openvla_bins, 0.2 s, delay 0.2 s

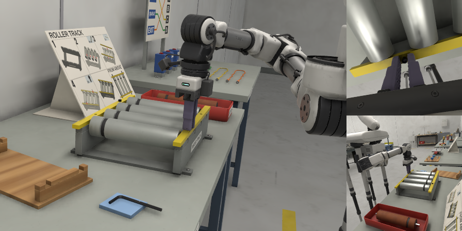R 38 20 968, -9 96 28, 35 -23 91, 14. Base. Camera 377, 9 -96 -27

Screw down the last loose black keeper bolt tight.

128 128 128 132 83 115 31 128 128 128
